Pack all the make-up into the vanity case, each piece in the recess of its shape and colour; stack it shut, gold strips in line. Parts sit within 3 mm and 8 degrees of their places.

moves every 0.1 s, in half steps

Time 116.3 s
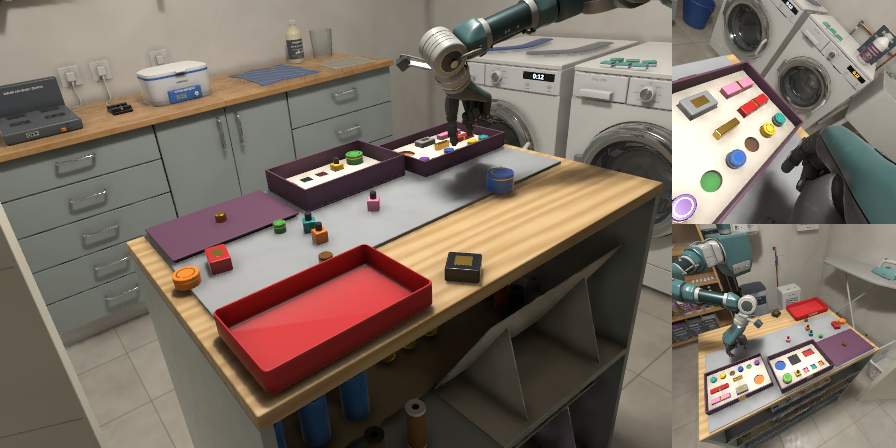C527 R558595517500600501561499579032t515514624i515579626m506543574r490540566l479539559e621524510

R544512398497480499500
R542512404497482499500
R540512410500484500500
R531514423500486500500
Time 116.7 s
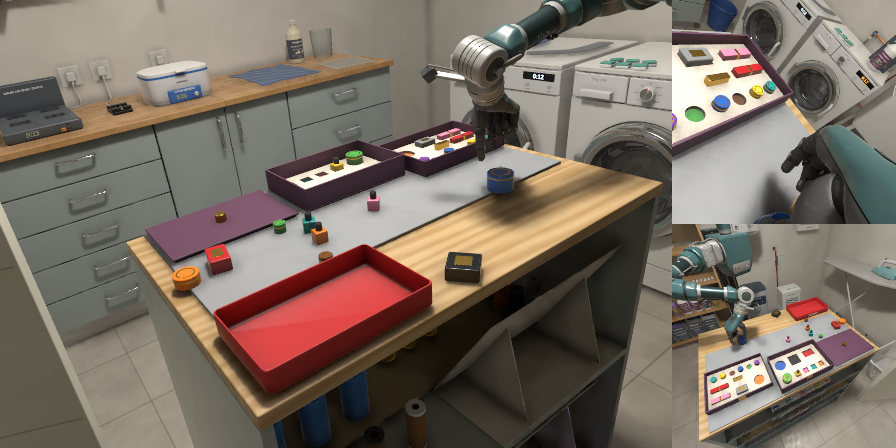C527 R567597498499600501550500586032t515514624i515579626m506543574r490540566l479539559e625526510

R526514438499488498500
R516514459
R509514477499496498500
R502510492
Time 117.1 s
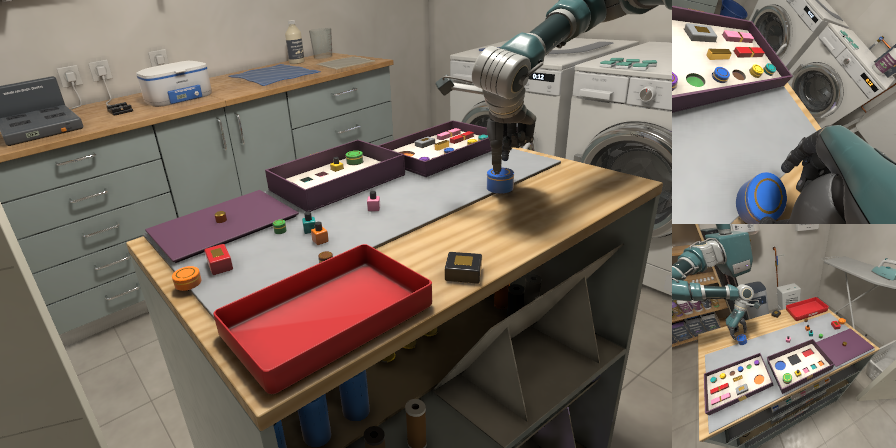C527 R571600490500600500545500589032t515514624i515579626m506543574r490540566l479539559e624528510

hold
R501500497
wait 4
R499500498
hold
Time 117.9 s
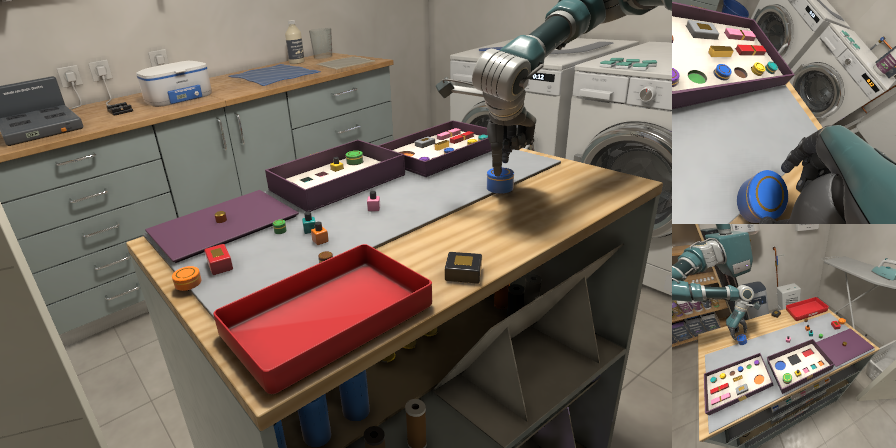C527 R571601489500600500545500589032t515514624i515579626m506543574r490540566l479539559e624528510

hold
hold
R501504497499500503500t500495500i500505500
R501508497t500494500i500506500
R502516499498500501500
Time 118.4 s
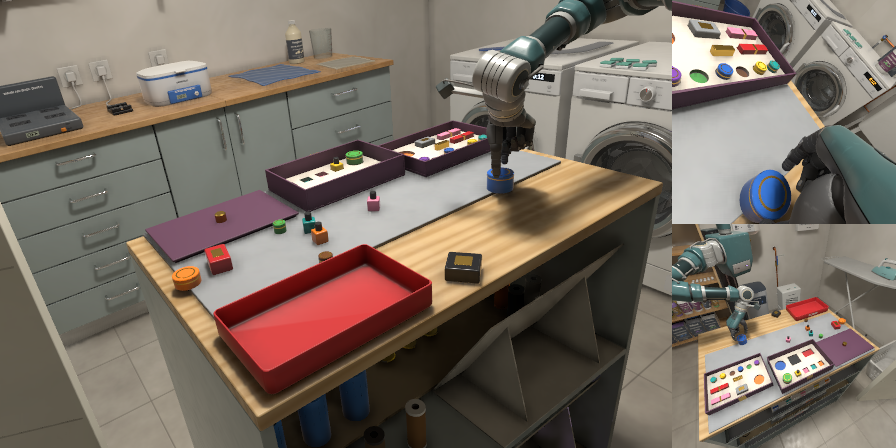C527 R571602489499600499545501589037t515511624i515583626m506543574r490540566l479539559e624528510

R502520499
R501520497
R498514497
R499510498
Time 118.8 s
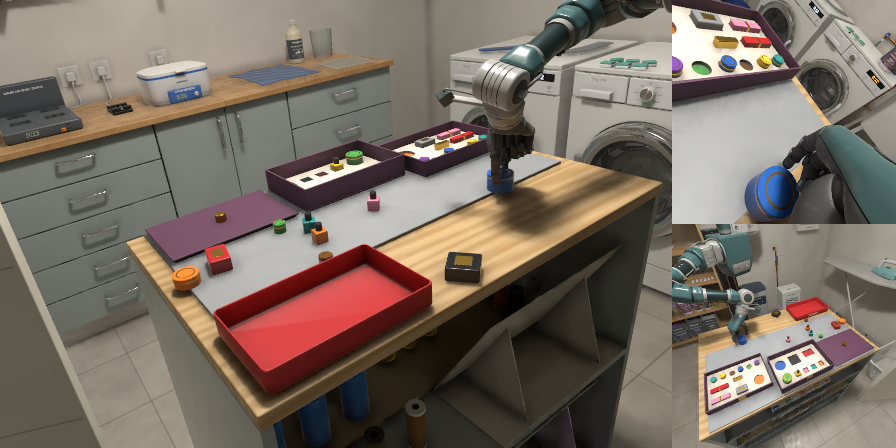C527 R571606489499600499545501589040t515509624i515585626m506543574r490540566l479539559e624530510

R501508497
hold
R501500497
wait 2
Rt500506500i500495500
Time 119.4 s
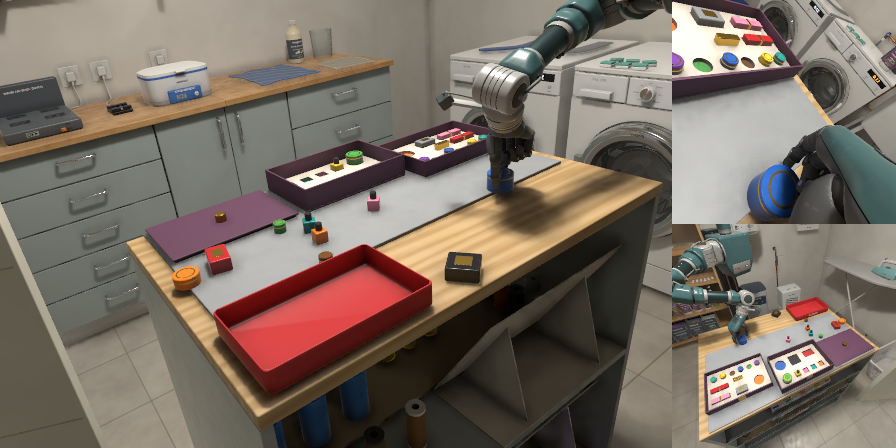C527 R571607490499600499545501589040t515508624i515585626m506543574r490540566l479539559e623530510

Ri500489500
Rt500506500
Rt500504500i500499500
Rt500499500i500498500
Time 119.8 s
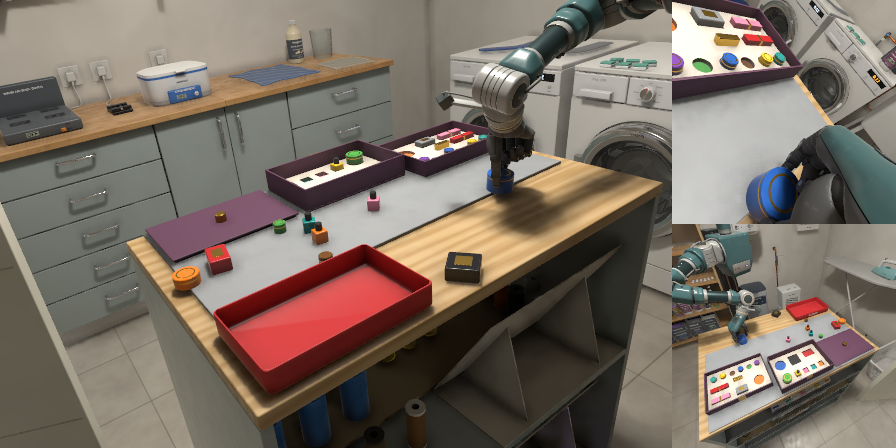C527 R571607490499600499545501589032t515514624i515578626m506543574r490540566l479539559e623530510

Rt500504500i501494499m500500499r500500499l500501499
Rt500508499i501489498m500500497r500500497l500500498
Rt500511499i501488498l501500497
R501494497t501511499m500500497r500500497l501501497
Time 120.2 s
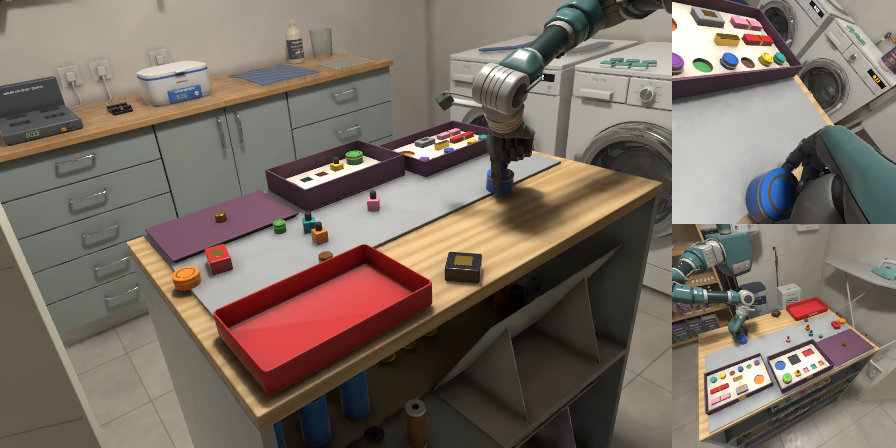C527 R571607490499600499545501589030t515514624i515575625m506543572r490540564l479539558e623530510

R501484497t501513499i501488499m500500497r500500497l501501497
R499468498m500500497r500500497
R497452499m500500497r500500497l500500498
R483440506500496500500
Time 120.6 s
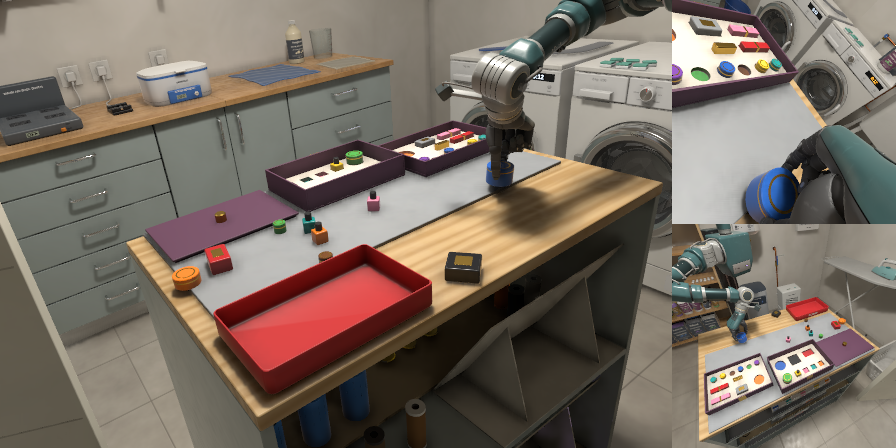C527 R570601490499600499545501589030t515514625i515576626m506543568r491540560l479540554e624528510

R462430515500494500500m500500497r500501497l500500498e488462500
R439432527500492500500
R425440534500492500500m500500497l500501498
R416454540502492499500m500501498r499501498e456462495
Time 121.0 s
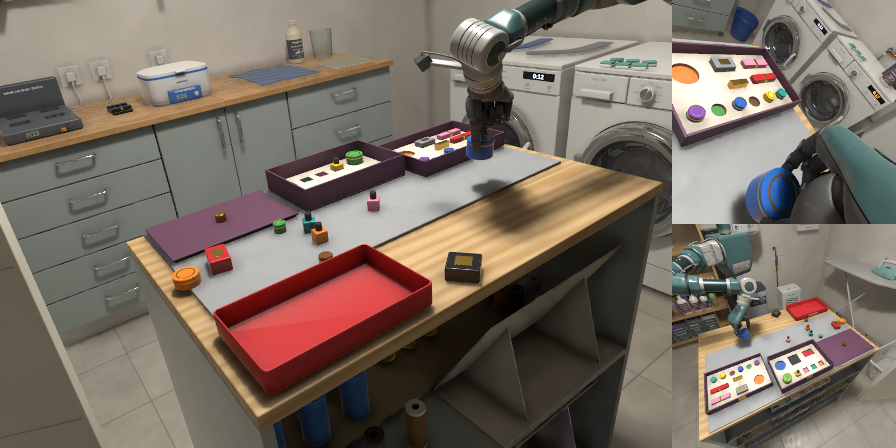C527 R559588495499600499540502592030t515514625i515576626m506543565r491541557l479540552e620522510

R411466543502492499500e447464491
R408478545503490501500
R407490544501490502500m500501499r500502499l500501499
R406498546501490502500
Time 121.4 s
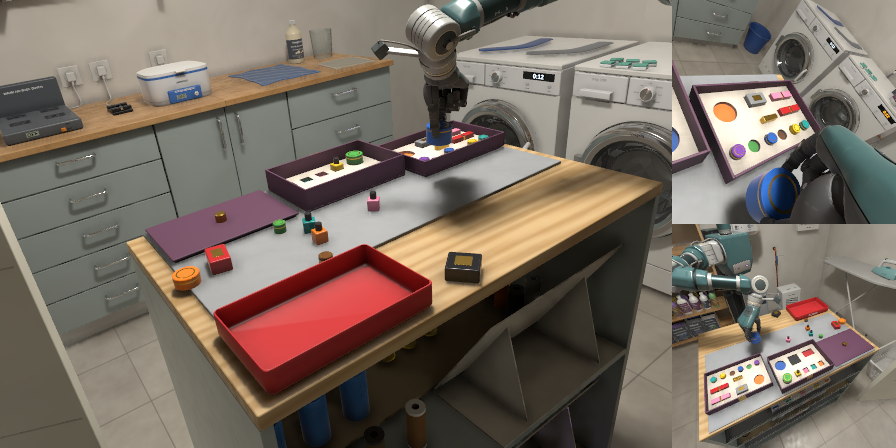C527 R540584505500600499534501594030t515514625i515576626m506544563r490542556l478541551e608517507

R406504546501490502500
R408512545503490501500
R408520542503490501500
R416534540503490501500
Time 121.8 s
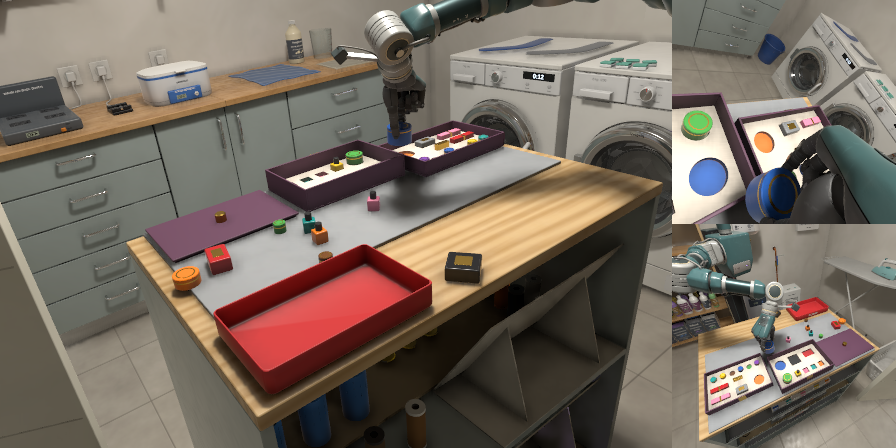C527 R521586514500600499528501596031t515514625i515576626m506545563r490543556l478542551e594518503

R429548534501492502500
R450558525501494502500
R473558513
R491550504503498501500
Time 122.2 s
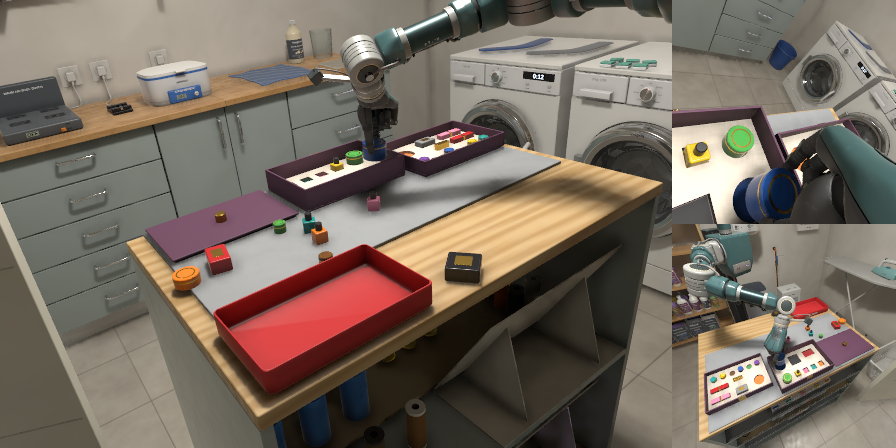C527 R509596520500600499524501597031t515514625i515576626m506545563r490543556l478542551e584524497

R499536498
R502520496501498502500
hold
hold
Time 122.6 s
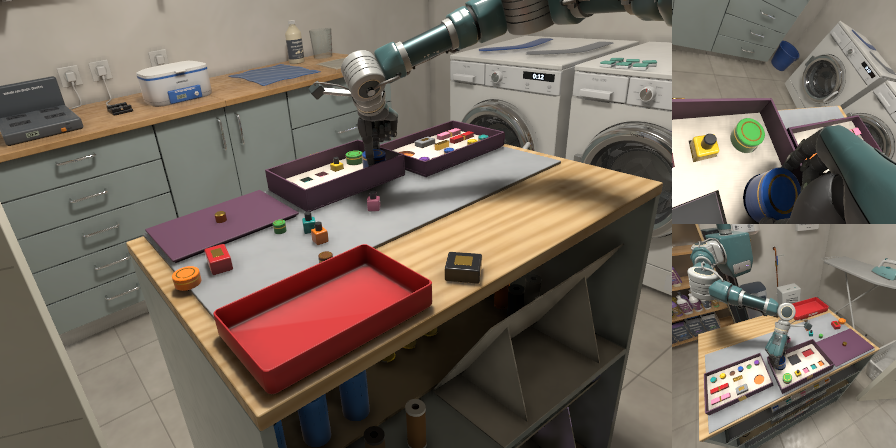C527 R509602520500600500522500597031t515514625i515576626m506545563r490543556l478542551e583527497

hold
R498500501490500495500
R497502507479500490500
R499504506482500490500
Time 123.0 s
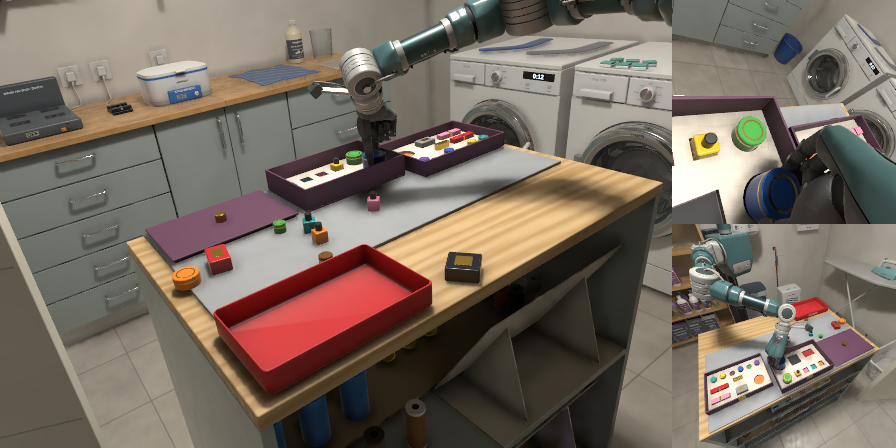C527 R508602521503600493523506597031t515514625i515576626m506545563r490543556l478542551e582528496

R500506500
R502504499
R501502502
R501500502506500501500
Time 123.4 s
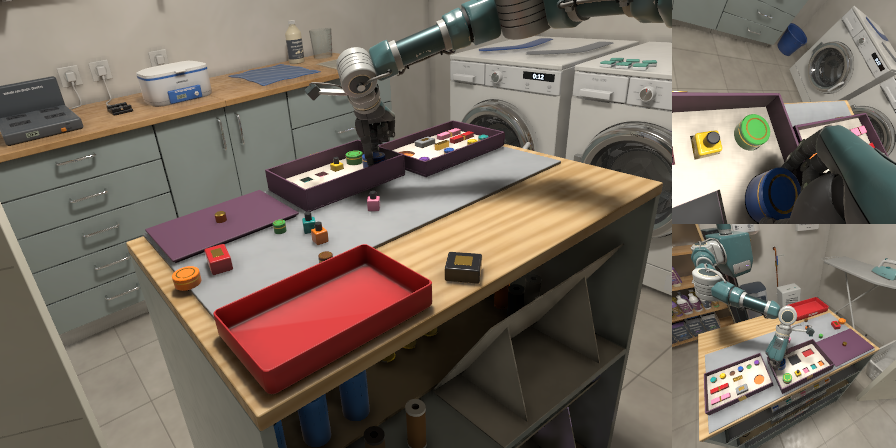C527 R508603521505599489523509597031t515514625i515576626m506545563r490543556l478542551e581529495

R502500496508500502500
R503500493508500502500
R502502492507502500500
R501506494
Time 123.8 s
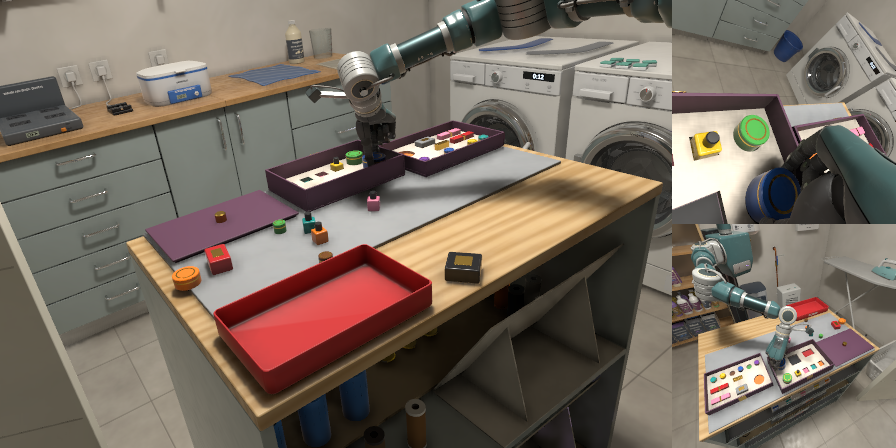C527 R508604521505600494523504597031t515514625i515575626m506545563r490543556l478542551e581529495

R501508494
R501506497
hold
hold
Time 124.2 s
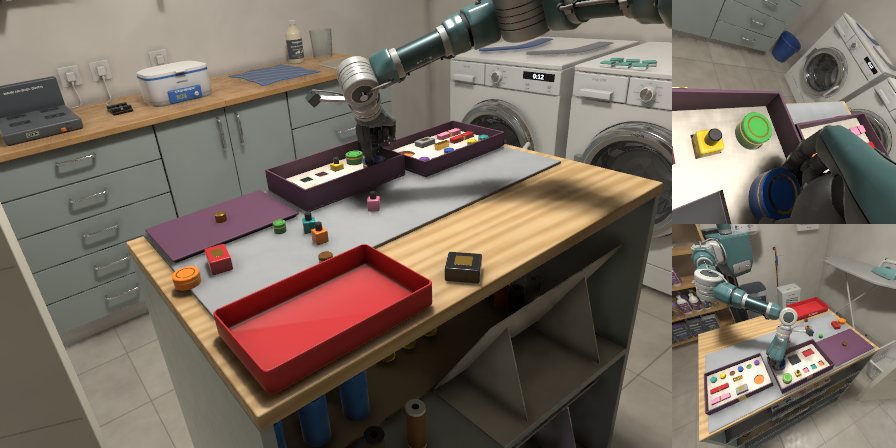C527 R508606521505600495523504597031t515514625i515575626m506545563r490543556l478542551e580530494

hold
Rt501506499i501494499
R502498496t499500500i500499500
Rt500499500i500501500
Rt500499500i500502500
Rt500498500i500502500
Rt500497500i500503500
Rt500496500i500506500m500499504r500498504l500499503
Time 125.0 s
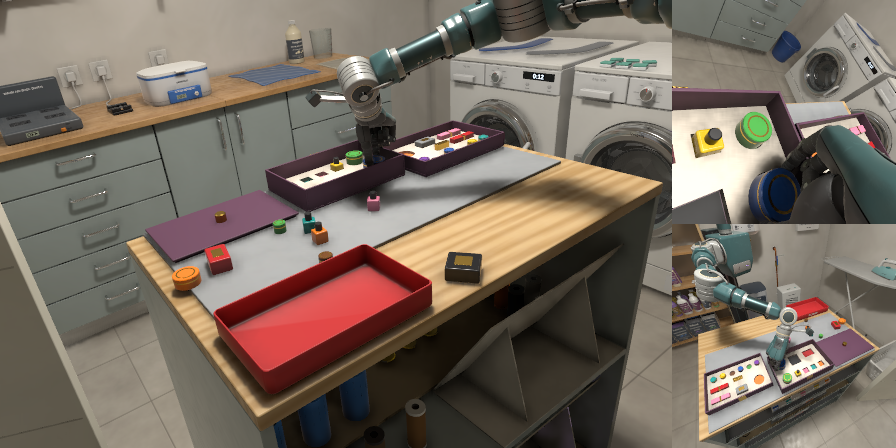C527 R508606521505600495523504597036t515511625i515579626m506545563r490543556l478542551e580530494

Rt500498500i500505500m500499506
Rt500501500i500503500m500500506r500498507l501498506
Rm500500506r500500504l500499503
R500498496i500499500m500500505r500500504
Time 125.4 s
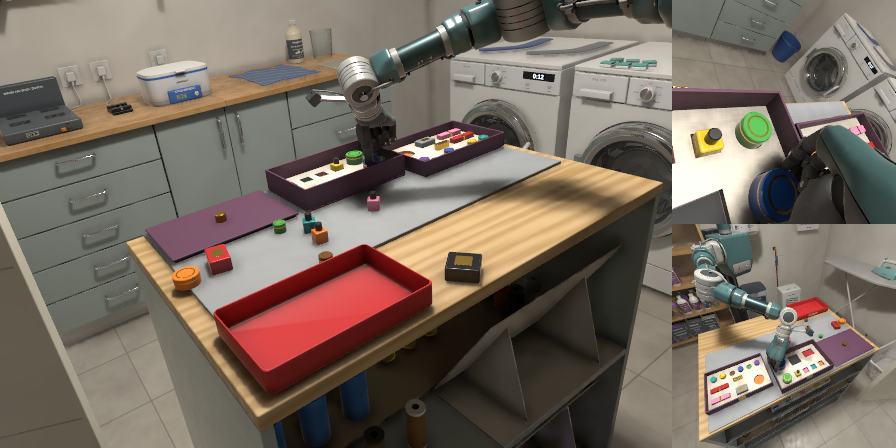C527 R508606521505600495523504597038t515511625i515583626m506544571r490541562l478540556e580530494

R500498493m500499504l500500502
R500494493r500500502
R501488494m500500501r500500502
R501476497m500500501l500500502
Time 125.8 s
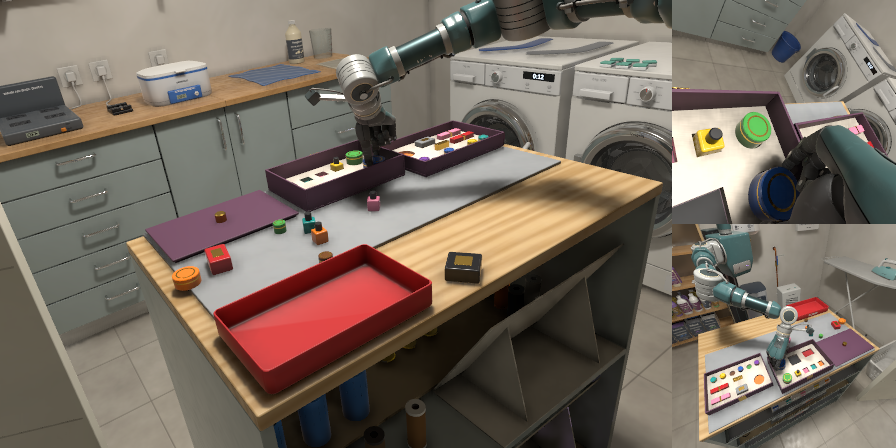C527 R508604520505600495523504597037t515511625i515582626m506544574r490541565l478540558e580529494

R501464497r500499501
R501450497r500499501l501500501
R502438496l501499501
R503446498
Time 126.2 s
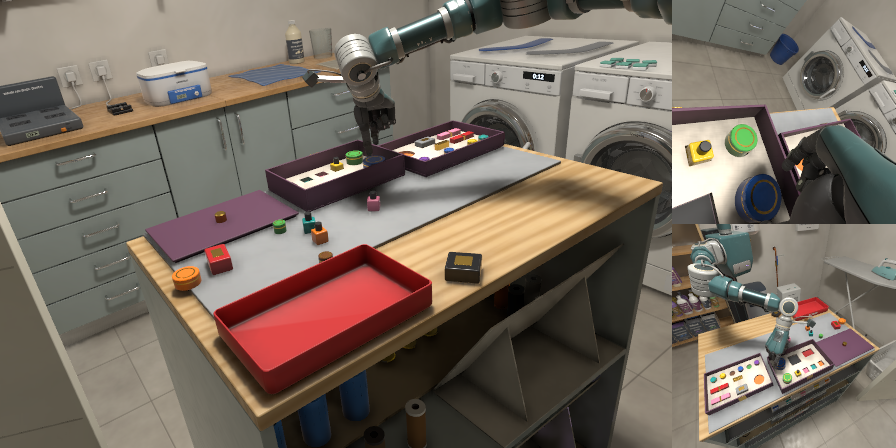C527 R508596520505600495523503597037t515511625i515582626m506543574r490540566l479539559e582524496

R503468501
R501494502
R500506500
R501510497
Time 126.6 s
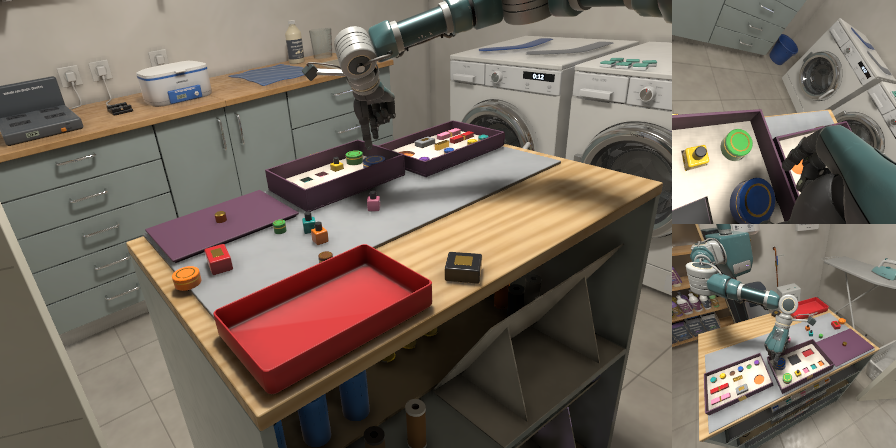C527 R508593521505600495523504597037t515511625i515582626m506543574r490540566l479539560e582523496

hold
hold
hold
B500500503
B500500512
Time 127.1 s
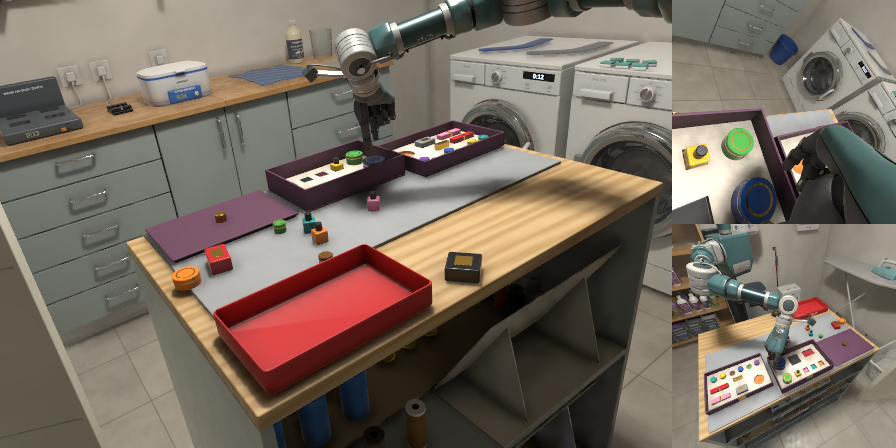C527 R508593521505600495523504597037t515511625i515582626m506543574r490540566l479539560e582523496

B500500527
B500500542
B500499554
B501499564
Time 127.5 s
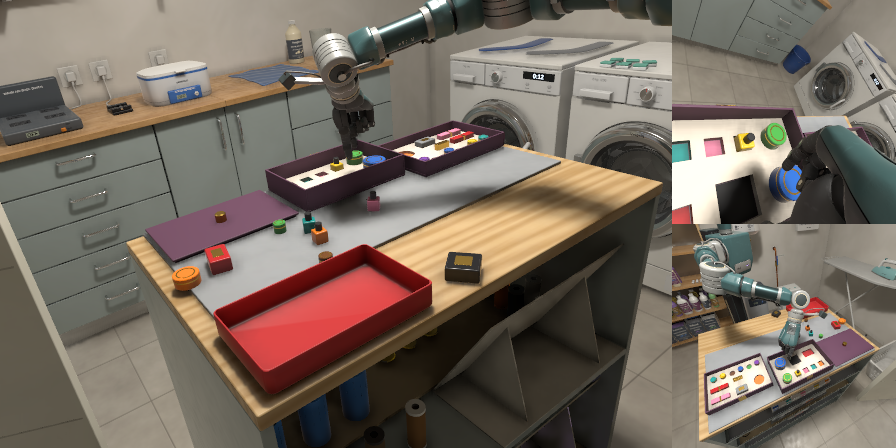C527 R497593511505600495515504599037t515511625i515582626m506543574r490540566l479539560e570523491

B501499572
B501499577
B500499578
B500499577
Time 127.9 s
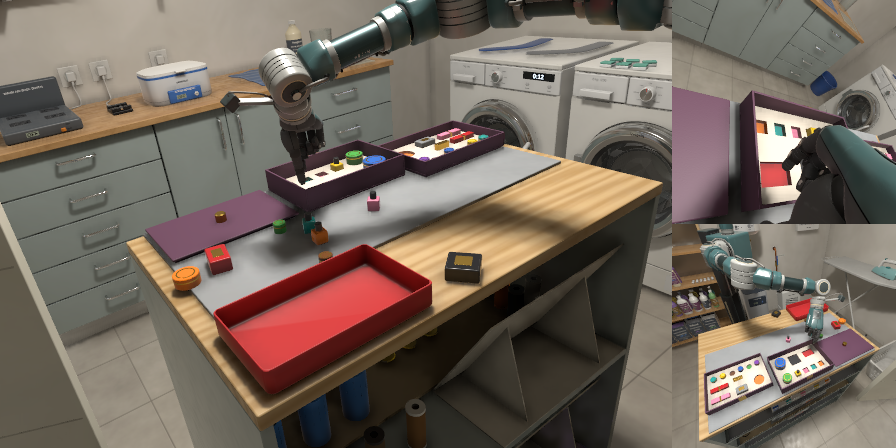C527 R470593478506600497491504600037t515511625i515582626m506543574r490540566l479539560e548523478

B500500574
B501499567
B501499558
B500499546
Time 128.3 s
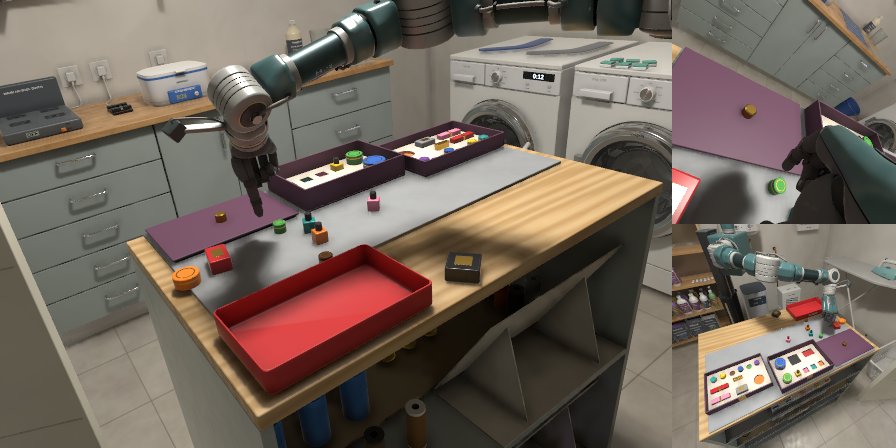C527 R454593447507600498472503596037t515511625i515582626m506543574r490540566l479539560e531523462

B500500534
B500500519
hold
hold
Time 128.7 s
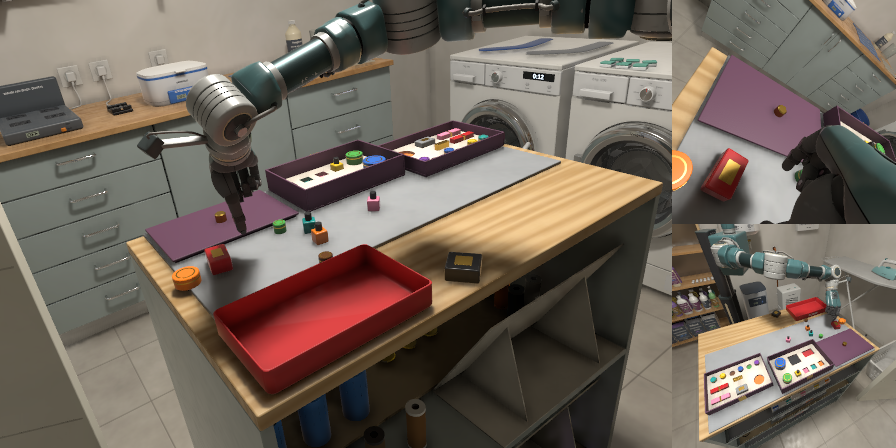C527 R450593435507600499466503594037t515511625i515582626m506543574r490540566l479539560e526523456

hold
hold
hold
R501490497t500497500i500503500
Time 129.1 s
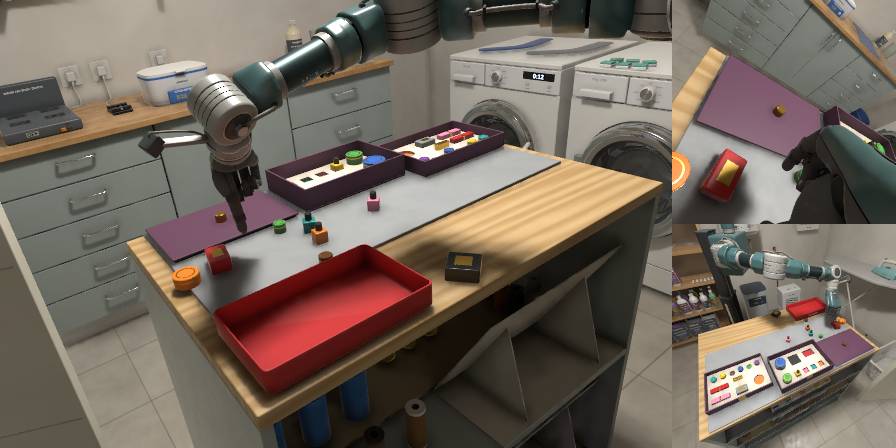C527 R451593436507600499466504594037t515511625i515582626m506543574r490540566l479539560e526523456

R496482498498498501500t500495500i500505500
R481476496497496502500
R464484492492494503500
R453510490491492504500
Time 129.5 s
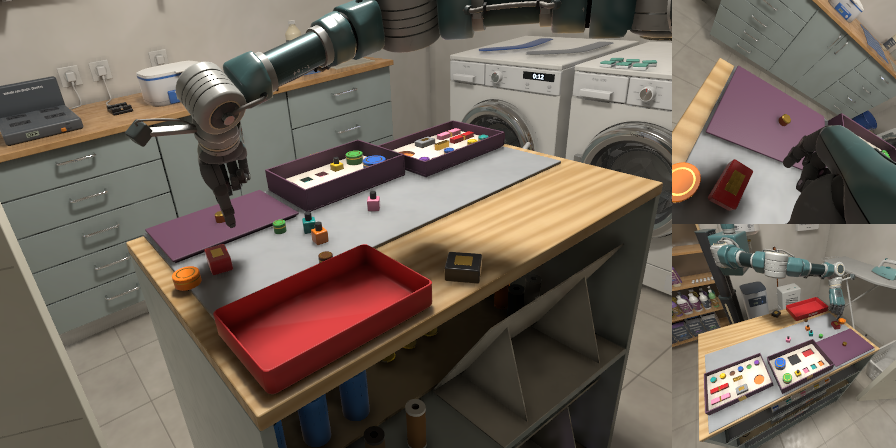C527 R445590435506600495463507593044t515506625i515587626m506543574r490540566l479539560e525522454

R454538492491492504500
R470552493494494502500
R486550497497496502500
R499538498
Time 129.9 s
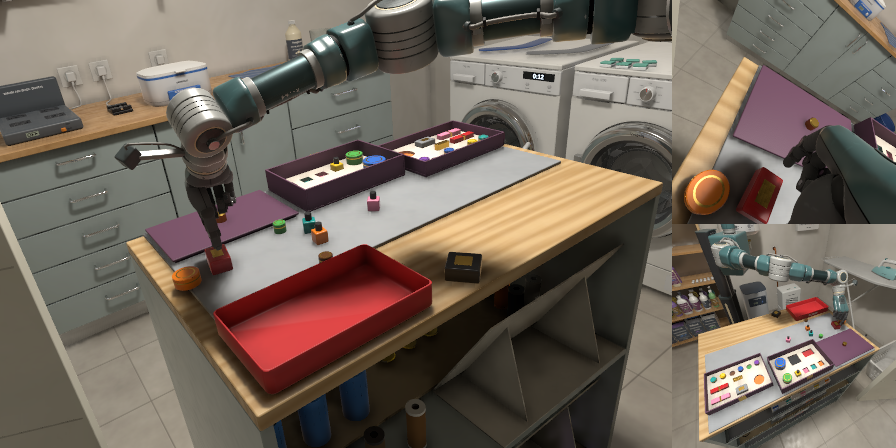C527 R439600434505599491459510591044t515506625i515587626m506543574r490540566l479539560e523528447

R503524501499498503500
hold
R504502500
hold
hold
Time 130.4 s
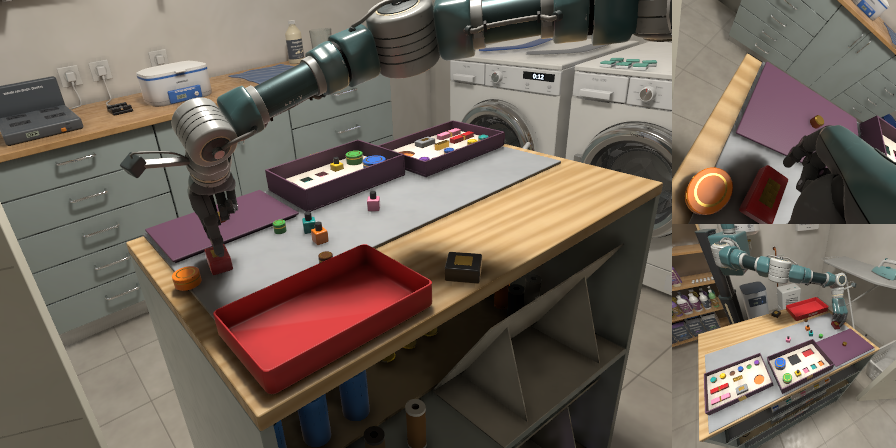C527 R439602434504599491459510590044t515506625i515587626m506543574r490540566l479539560e523530447

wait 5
R503502501
R503508501499500498500
R503516501
R503520498
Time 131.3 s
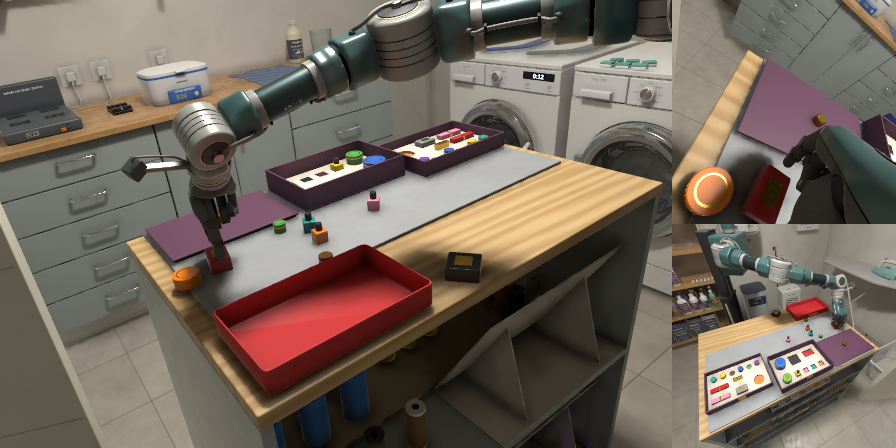C527 R439604434505599490459511590044t515506625i515587626m506543574r490540566l479539560e523531447

R503520498
R502516496
R503510498
R503508498
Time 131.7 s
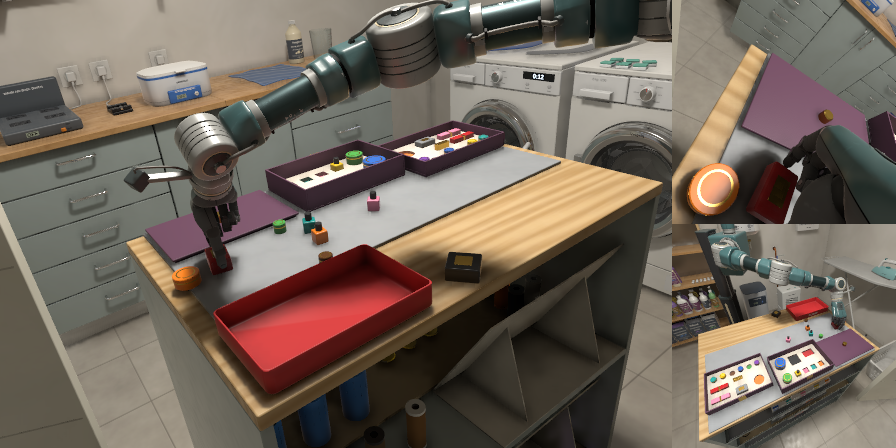C527 R439608434505599490459511590044t515506625i515587626m506543574r490540566l479539560e523533445

hold
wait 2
Rt500501500
Rt500507500i500494500
Rt500511500i500491500
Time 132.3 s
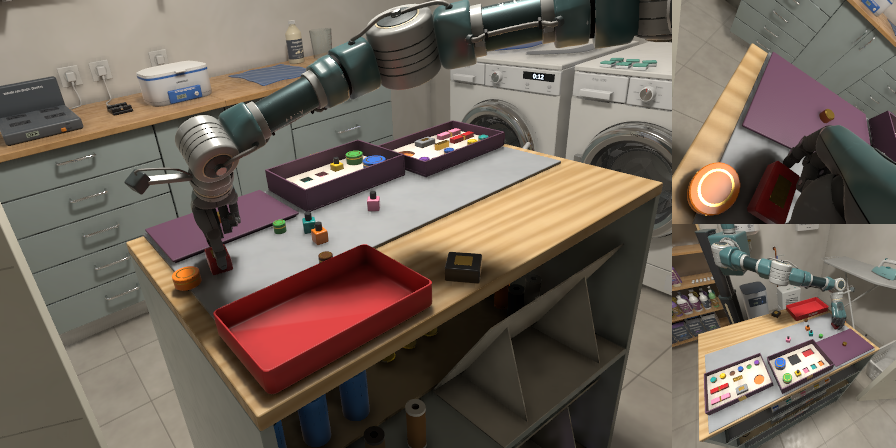C527 R439609434505599490459511590039t515509625i515584626m506543574r490540566l479539560e523534445

Ri500491500
Rt500500499i501500500
Rt501503499i501496499m500500498r500500498l500501498
Rt501508499i501492499m500500497r500500497l501500497
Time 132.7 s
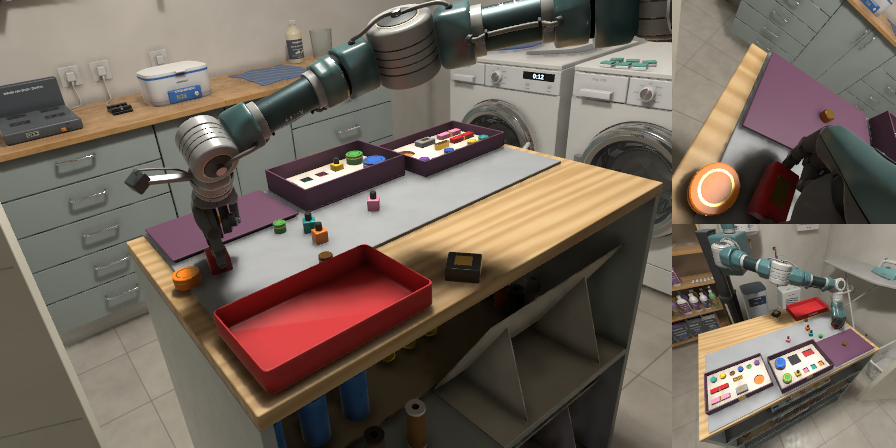C527 R439609434505599490459511590035t515512624i515582626m506543574r490540566l479539559e523534445

Rm500500497l501500497
R503496498t500513499i501488499m500500497r500500497l501500497
R503488498m500500497r500500497
R504476500498502501500m500500497r500500497l500500498
